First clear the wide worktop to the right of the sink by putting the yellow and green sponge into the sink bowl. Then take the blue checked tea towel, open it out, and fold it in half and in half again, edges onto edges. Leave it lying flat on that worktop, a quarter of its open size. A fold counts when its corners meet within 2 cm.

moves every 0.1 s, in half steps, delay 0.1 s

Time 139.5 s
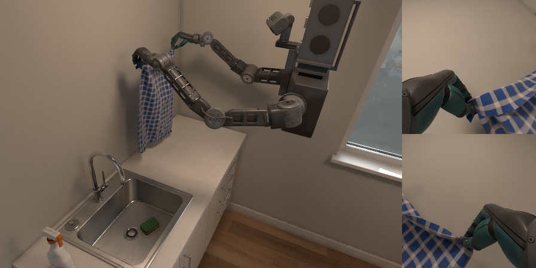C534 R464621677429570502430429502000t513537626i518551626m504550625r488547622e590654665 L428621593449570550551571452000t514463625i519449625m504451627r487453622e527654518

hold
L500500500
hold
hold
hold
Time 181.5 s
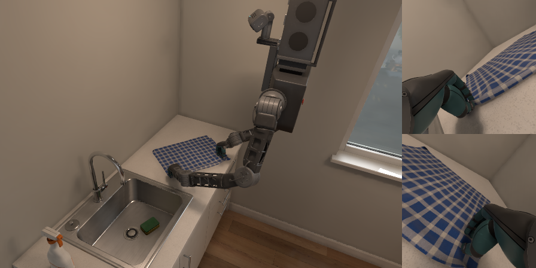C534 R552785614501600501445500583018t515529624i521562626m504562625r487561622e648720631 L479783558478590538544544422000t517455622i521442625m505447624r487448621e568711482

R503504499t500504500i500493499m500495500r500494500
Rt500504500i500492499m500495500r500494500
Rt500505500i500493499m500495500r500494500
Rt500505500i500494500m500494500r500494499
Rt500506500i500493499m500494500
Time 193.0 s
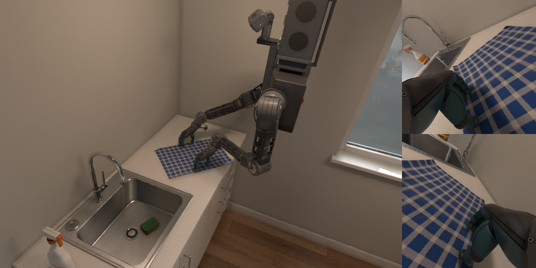C534 R494783639500600501409500458050t515514624i521579625m504579625r487580622e597702666 L520783582500600496591502541051t515486624i521421625m504421625r487420622e590721516

R500506500 L500506500
R500506500 L500506500
R500508500 L500506500
R500508500 L500506500
R502508501 L501508498
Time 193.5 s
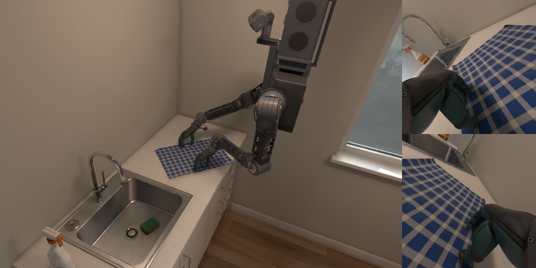C534 R494785640499600501409500458050t515514624i521579625m504579625r487580622e597702665 L520785582500600496591502541051t514486624i521421625m504421625r487420622e590721516

Lt501499501
Rt500501500
L503508499t502498501
Rm500502501
Rt500502500i500501500 Lt503498500
hold
Ri500502500 L503508497500500500500t504498500
L503506497501500498500
Rt500502500 Lt504497500
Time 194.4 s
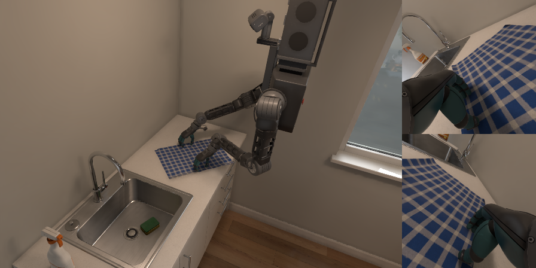C534 R493785640499600501409500458050t515514624i521579625m504579625r487580622e597702665 L520785582501600497591500541050t515486625i521421625m504421625r487420622e590721516

Rm500503501 L503508499i501499500
R504506499
hold
R504508499501500498500t500502499 Lt501499499
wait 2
Rt500501500 Lt500499500
Rt500499501m500503502 Li500499501
Rt500505501i500495500m500496501r500495500 Lt499495500i500505500m500505500r500505500
hold
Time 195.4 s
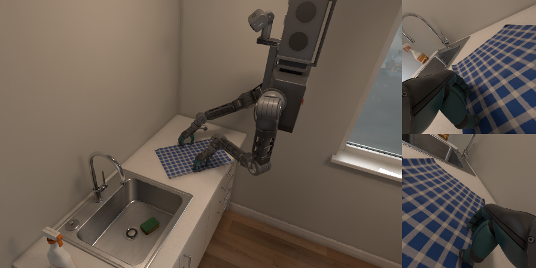C534 R494785640499600502409500458049t515515624i521580625m504579625r487580622e597702665 L520785582500600497591501541049t516485624i521421625m504421625r487420622e590721516

R504508499500500500500i500495500m500495500r500495500 Lt499496501i500505500m500505500r500505500
R506510500t500505500i500495500m500495500r500494500 L504510499t499497501i500505500m500505500r500505500
Ri500495500m500495500r500494500 Lt500496500m500505500r500505500
Rt500504500i500495500m500495500r500494500 Lt500496500i500505500m500505500r500505500
Rt500505500i500495500m500495500r500494500 Lt501495500i500505500m500505500r500506500
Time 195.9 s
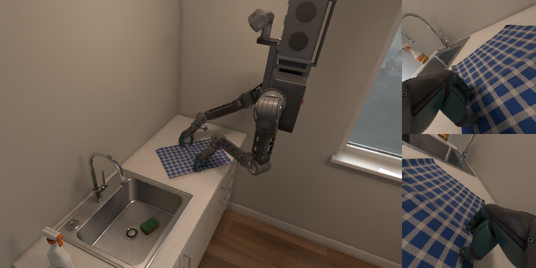C534 R493785640499600502409500458036t515520625i521571625m504572625r487570622e597702665 L519785582501600497591500541037t515481624i521427625m504429625r487429622e590721516

Rt500506500i500495500m500495500r500494500 Lt500495500m500505500r500506500
Rt500506500i500495500m500495500r500494500 L508508496t500495500i500505500m500505500r500506500
R504510499t500507499i500495500m500495500r500494500 Lt501494500i500505500m500505500r500506500
R504508499t500507499i500495500m500495500r500494500 L505510497t500494500i500505500m500505500r500506500
Rt500507500i500495500m500495500r500494500 Lt500494500i500505500m500505500r500506500
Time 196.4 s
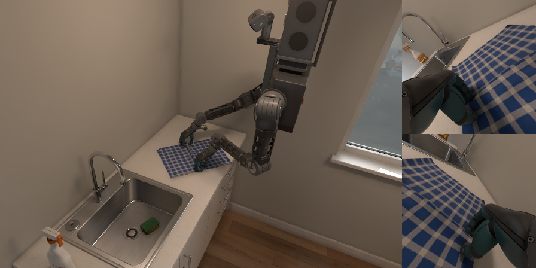C534 R493785640499600502409500458024t515525625i521563625m504564625r487561622e597702665 L520785582501600497591500541025t515476625i521434625m504436625r487438622e590721516

Rt500505500i500495500m500495500r500494500 Lt500494500i500505500m500505500r500506500
Rt500505500i500495500m500495500r500494500 Lt501493500i500505500m500505500r500506500
R504510499t500506500i500495500m500495500r500494499 Lt501493500i500505500m500505500r500506500
Rt500506500i500494500m500495500r500494499 Lt501492499i500505500m500506500r500506500
Rt500502500i500494500m500495500r500495500 L504508495t501497499i500505500m500506499r500506500
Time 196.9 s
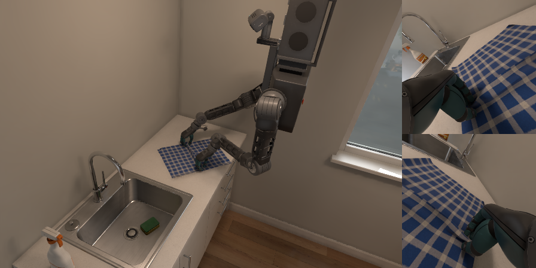C534 R493785640499600502409500458012t515531625i521557626m504558625r487552622e597702665 L520785582501600497591500541014t514471625i521441625m504442626r487446622e590721516

Ri500493499m500495500 Li500505500m500506499r500505499
Rt500501499i500492498m500494500r500498500 Li500506500m500500499
Rm500494499 L507508498i500506500
Rt500505499i500497499m500496499 Li500507498
Rt501515497i499495498m500498498 Lt501492498i500505498m500502500
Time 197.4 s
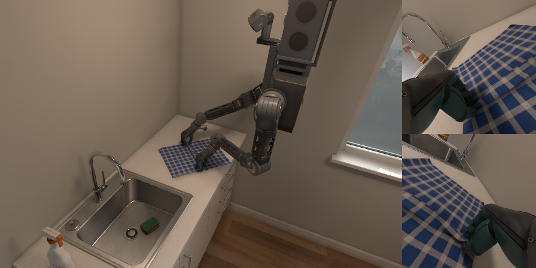C534 R493784639499600502409500458005t515530625i521550625m504551626r487547622e596702665 L519785582501600497591501541007t515469625i521447626m504446625r487453621e590721516

Rt502524493i499490496m501495497 Lt501482495i499508497m500505499
Rt503530489i498485494m501493496 Lt503473490i499511494m501508497
Ri498484493m501492496 Lt503472489i499512494m501508497
Rt503527489m500491496 Lm501509497
R508510500501500498500 Lt503472489i497513494m500508497
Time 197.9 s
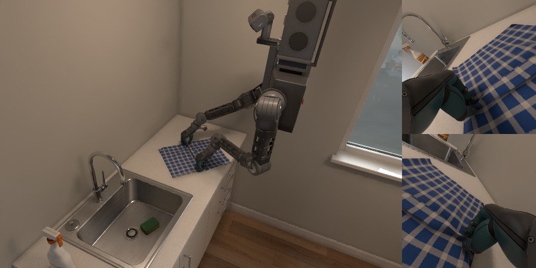C534 R493784640499600502409499458000t515536624i523549625m505551625r487547622e597702665 L519785582501600497591500541001t516467624i522453625m505448625r487453621e590721516

Ri497484493 Lt504472489
Rm501490496 Lm500507497
Rt504527489 Lt503471489i498514494m500508497
hold
hold
Lt503471489i498516493
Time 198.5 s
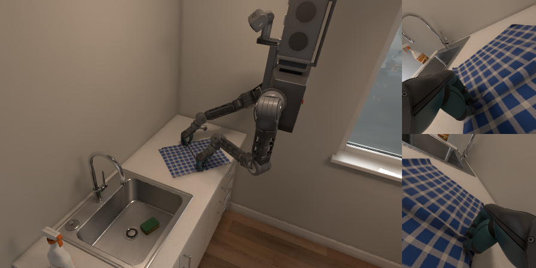C534 R493784639499600502409500458000t513536624i519549625m503550626r487547622e597702665 L520785582501600497591500541000t515466625i521451625m503450625r487453621e590721516

Lm501508496
Lt503471488
Rt504518493i501493497m501499498r499507501
Rt502498499i502514502m500515501r499517502
Rt501481500i502529502m500527501r499525501
Rt501478500i501528500m500522500r500524499
Rt501480500i500527497m501518498r502514498
Rt500492500i500521496m501514498r501508499
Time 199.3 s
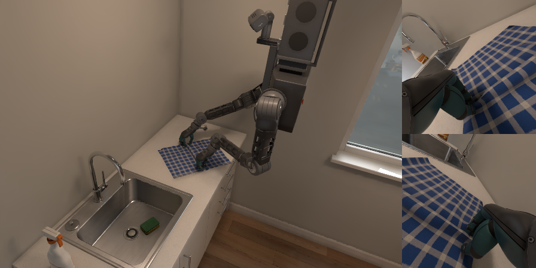C534 R493785640499600502409500458039t515518624i521570626m504573625r486574622e597702665 L520785582501600497591500541000t515466625i520451625m503450625r487453621e590721516

Rt500498500i500516497m501512499
Ri500508498
Ri500496501r500501500
Rt501506500i500494503m500502501
Rt501513499i500491502m499497501
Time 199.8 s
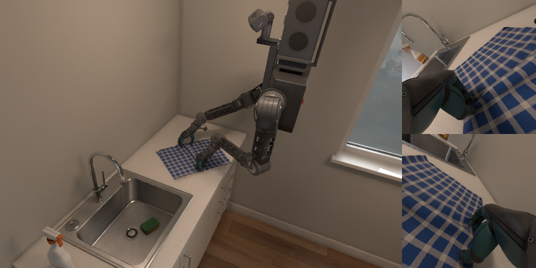C534 R493785640499600502409500458057t515514624i521587623m505586624r487579622e597702665 L520785582501600497591500541000t515466625i520451625m503450625r487453621e590721516

Rt502521497i500489501m499494501r500499500
Rt502521495i500488499m500493500
R504506499t501511497m500494500r500497500
Rt499481503i500504501m500499501r500501500
R504506499i500508501
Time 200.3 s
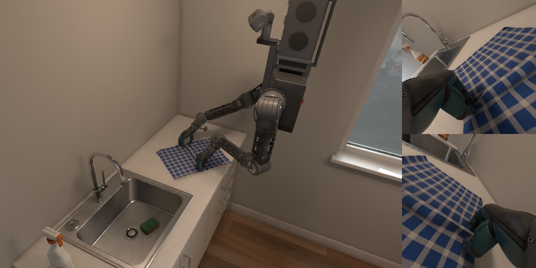C534 R493785640499600502409500458024t517537620i521573624m504579624r487578622e597702665 L520785582501600497591500541000t515466625i520451625m503450625r487453621e590721516

Ri501509501
R504508499t499492500i501506500
R503508499t499494500i501504500m499501501
R501508498
R499508497
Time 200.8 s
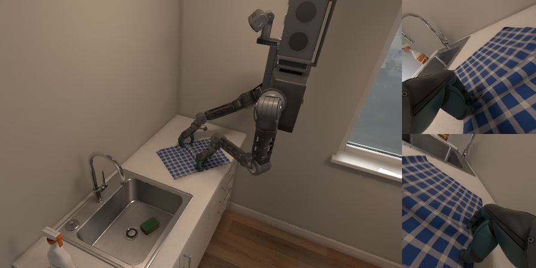C534 R493785639499600502409500458051t515514624i521581625m504578625r487580622e596702664 L520785582501600497591500541000t515466625i520451625m503450625r487453621e590721516

R499508497m500502501
R499506497t500499501i500501501
R497506497i500500501m500503502
R497506497t500501500
R497506497t500502500i499500500m500503501
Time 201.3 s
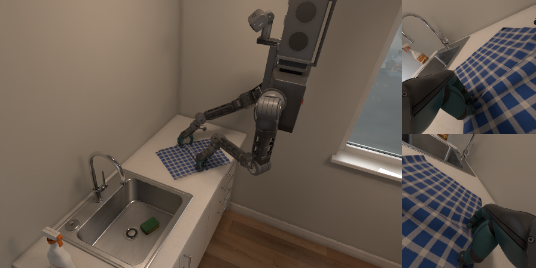C534 R492785639499600502409500458053t515511625i521581626m504578625r487580622e595702663 L520785582501600497591500541000t515466625i520451625m503450625r487453621e590721516

R497506497t500502500m500504501
R497506495t500502500
R497506495t500502500m501505501
R495504496t500503500
hold
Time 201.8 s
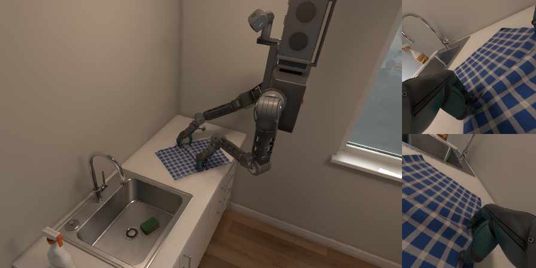C534 R490785638499600502409500458052t515513625i521580626m504579626r487580622e593701662 L520785582501600497591500541000t515466625i520451625m503450625r487453621e590721516

Ri500500499
Ri501499499m500503500
Rt500501499
hold
R503506499m499502500
R503506499499500502500m499502501
Rm499501501
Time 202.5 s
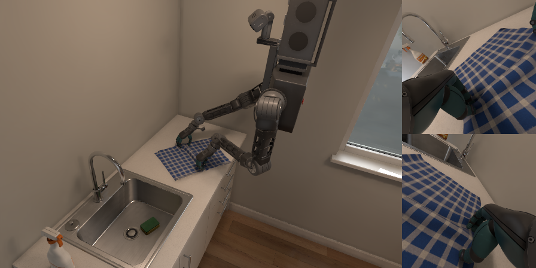C534 R489785638499600502409500458050t515515624i521579625m504580625r487580622e593701662 L520785582501600497591500541000t515466625i520451625m503450625r487453621e590721516

hold
R503508499t500500501
hold
Rm500501501
Rt501501500
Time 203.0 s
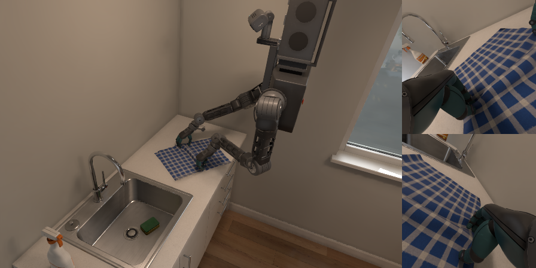C534 R489785638498600502409499458051t515514624i521579625m504580625r487580622e593701661 L520785582501600497591500541000t515466625i520451625m503450625r487453621e590721516

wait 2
R504508499t501491500i500509500m500511500r500509500
R503508499t501490500m500513500
R499508497t501489500m500513500
R499506497t500491500m500509500
R499506497t500492500
R499508497t500493500m500504500
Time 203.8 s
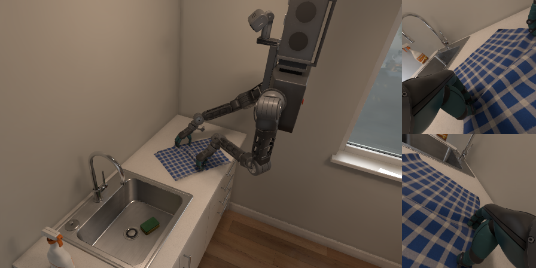C534 R488785637498600502409499458069t515506625i521588625m504591625r487589622e592701661 L520785582501600497591500541000t515466625i520451625m503450625r487453621e590721516

R499508497t500496500i500498501m500504500r500498500
Rt500506500i499495501m500499500r500495500
Rt500515500i499492500m500496500
Rt501524498i499488499m500494500
Rt501523498i500489499m500493500r500498500
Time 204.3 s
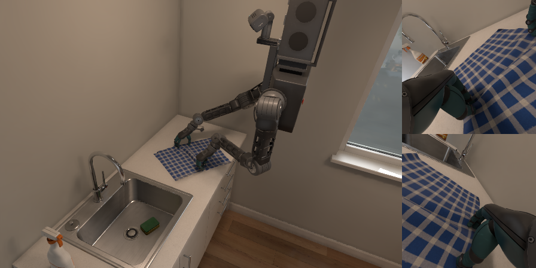C534 R487785637498600502409499458062t515508625i521582625m504589625r487584622e591700660 L520785582501600497591500541000t515466625i520451625m503450625r487453621e590721516

R504508499t501514498i500492499m500493500r500494500
Ri500493500m500492500r500490500
Rt500499500r500490500
Rt500498501m500495500r500492500
Rt500497501r500495500
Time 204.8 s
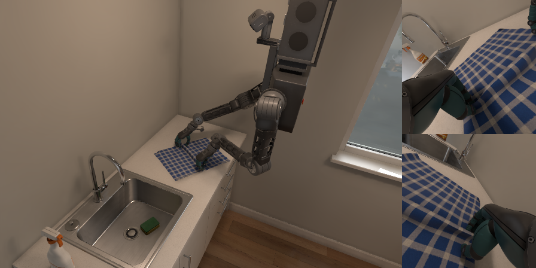C534 R487785637498600502409499458035t516526623i520571625m504579625r487575622e591700660 L520785582501600497591500541000t515466625i520451625m503450625r487453621e590721516

Rm500497500r500497500
Rr500497500
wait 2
Rt499497501m500499501
Lt503472489i499516493r500499500
R504506499 Lt502483493i500504498m501498499r499492502
R503506499r500499500 Lt501504499i501485502m501485501r499479502
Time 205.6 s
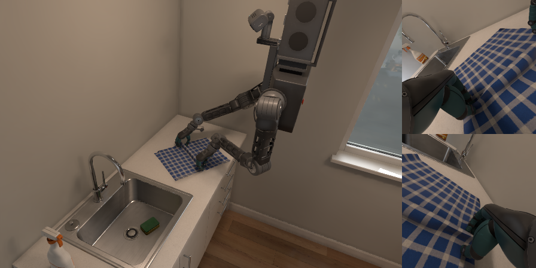C534 R487785637498600502409499458034t515524624i520569625m504575625r487568622e591700659 L520785582501600497591500541000t515466625i520451625m503450625r487453621e590721516

R501506498m500499500 Lt500519500i501471501m501473501r499473501
R500506500 L501508496t500524500i500470499m500477500r500474499
R498504499t500499500r500499500 Lt500518500i500472498m500485499r502486498
R499504497501500498500 L499508496i500479498m500490500r501493499
R499504497 L497506495t500505500i500485498m500495500r501498500
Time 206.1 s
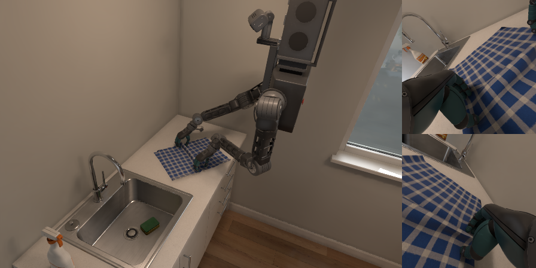C534 R486785636498600502409499458035t515521624i520569625m504574625r487566622e590700659 L519785582501600497591500541048t515485624i521421624m504422625r487421621e590721516

R499502497 L497506495m500496500
R497502497 L497506495i500504501
L497506497i500508502m500496501
R496502499 L495504494t500499500i500505502m500498501r500503500
R496502499 L495504494t500492500i500504501m500500501
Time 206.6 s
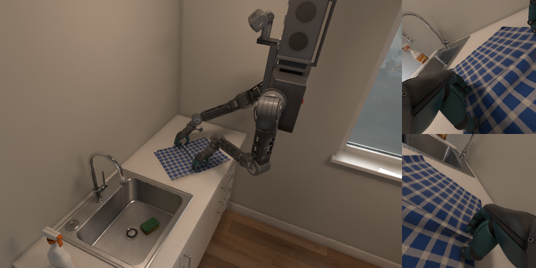C534 R486785636499600502409500458035t515521624i520569625m504573625r487566622e588700658 L518785581501600497591500541057t515489624i521415624m504419625r488419622e589721516

R497502497 L494504494t501486499i500507500m500503500r500503500
R497502497 L494506494t501483498i500508500m500504499
R497502497 L495504494t500490499m500504500r500503500
R497504497 L495504494t500497500m500503500r500505500
R497502497 L495504496m500503501r500505500
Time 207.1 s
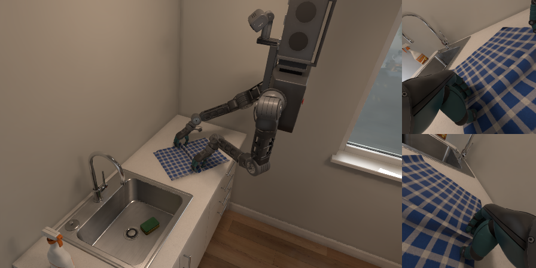C534 R484785635499600502409500458035t515521624i520569625m504573625r487566622e587699656 L516785580501600497591501541034t516473623i521424625m504424625r488425622e588721516

R497502497 L495504496t500502501m500503500r500505500
Lt500502501
Lr500503500
Lt500502500m500501500
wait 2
R500502500501500496500t500498501i501504501m500504501r500505500 L501504498501500498500t500503501i500498501m500499501r500498500
R498502499502500494500t500492501i501511501m500509501r500512500 L501504498501500496500t500507501i500496501m500495501r500493500
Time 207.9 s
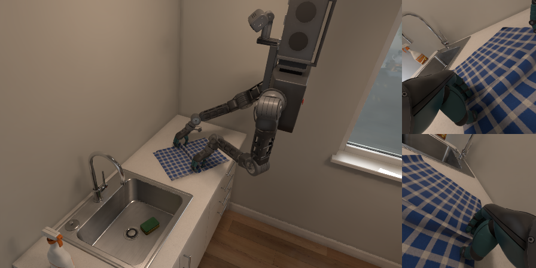C534 R484785635499600502409500458035t515521624i520569625m504573625r487566622e586699656 L516785580501600497591500541034t515476624i521426625m504428625r488431622e588721516

R497502497t500488500i500515500m500511500r500514500 L499504496t500509501i500495501m500494501r500490500
R497502497i500514500m500510500r500513500 L497504495t500508500i501494500m500494500r500492500
R495504496i500511499m500508500r500509500 L497504495m500495500
R493502496i500507500m500506501 L495504496i501496500m500496500
R493502496i500505500 L495504496i500497501m500497500
